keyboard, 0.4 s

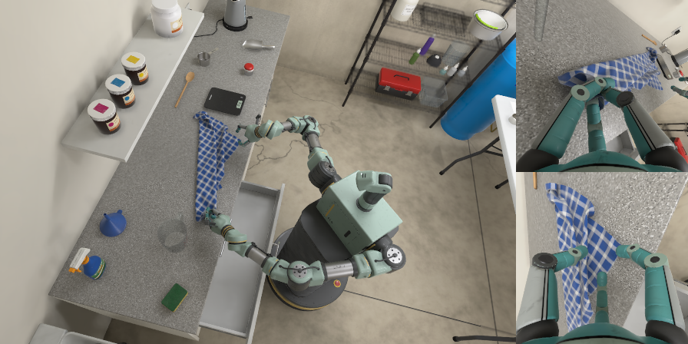R 56 1358 1009, -53 76 37, 63 64 -44, 49, tips 0 -32 146, 28 16 147, -28 17 147. L -81 1371 577, -55 41 73, 4 -86 51, 14, tips 0 -9 141, 4 15 142, 19 -8 137. Camera 2348, 9 86 50, 99 -10 0

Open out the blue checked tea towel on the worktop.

R> a21 f26 q2 L> z32
